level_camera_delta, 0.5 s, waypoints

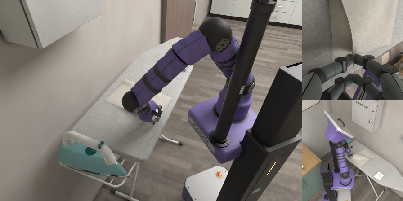R 18 689 690, 32 79 52, 41 -61 67, 0, tips 18 -4 147, 18 6 146, -18 6 147, -18 -3 148. Camera 1609, 0 66 75, 100 0 0

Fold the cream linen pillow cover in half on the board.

R506513489499500500500t500532476i500456463m500456464r500546459
